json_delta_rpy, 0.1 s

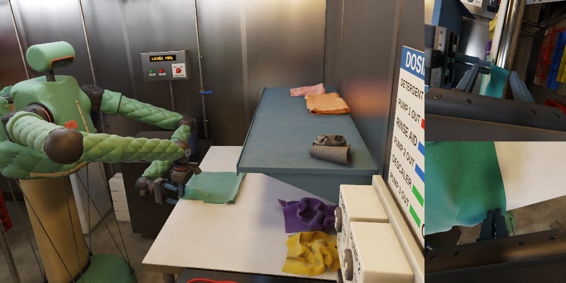R 720 -99 915, -9 0 -100, 1 -100 0, 4. L 691 -92 895, 95 -32 -2, -2 1 -100, 60. Base. Camera 1308 -1340 1646, -30 89 -34, 95 30 -8

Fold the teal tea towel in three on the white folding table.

{"right": {"grip": 0.06}, "left": {"position": {"x": -0.3, "y": 0.0, "z": 0.6}, "rotation": {"roll": -0.3, "pitch": 0.0, "yaw": -0.2}, "grip": 0.52}}
